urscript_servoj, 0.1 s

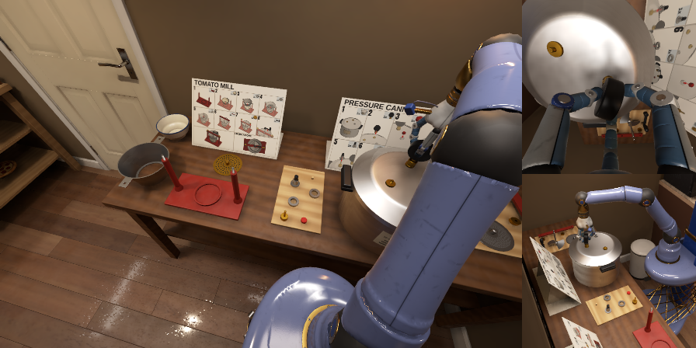R joints 12 29 -14 67 7 84 9, 546 -183 302, -1 0 -100, 83 -56 0, 34, tips 0 -19 147, 25 13 145, -22 18 145. Torso joints 476. Base. Camera 15 167 734, 62 14 -78, 22 -98 0
servoj([0.2086, 0.5133, -0.2450, 1.1776, 0.1179, 1.4690, 0.1554])
rq_move(193)
set_thumb([0.000, -0.019, 0.147])
set_index([0.025, 0.013, 0.145])
set_middle([-0.022, 0.018, 0.145])
set_torso([0.476])
set_base([0.000, 0.000, 0.0000])

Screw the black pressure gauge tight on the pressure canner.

servoj([0.2077, 0.5063, -0.2446, 1.1866, 0.1190, 1.4628, 0.1555])
rq_move(221)
set_thumb([0.001, -0.007, 0.141])
set_index([0.021, 0.007, 0.144])
set_middle([-0.023, 0.007, 0.143])
set_base([0.000, 0.000, -0.0003])
